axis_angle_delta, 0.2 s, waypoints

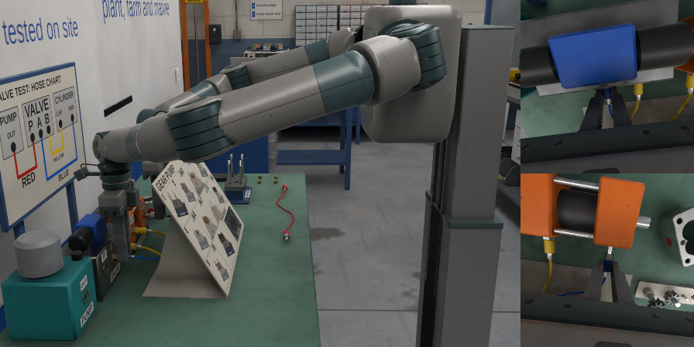R 673 -109 68, 0 0 -100, 0 -100 0, 15. L 695 161 69, -1 1 -100, 0 -100 -1, 15. Base. Camera 307 1302 607, 6 -96 -29, -100 -5 -2

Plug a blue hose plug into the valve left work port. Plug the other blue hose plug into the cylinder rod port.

right position: 0.0 0.0 0.0; gripper: 0.0
left position: 0.7 0.0 0.0; rotation: -0.33 -0.92 -0.24 0.7; gripper: 0.0
base: 0.0 0.0 0.0
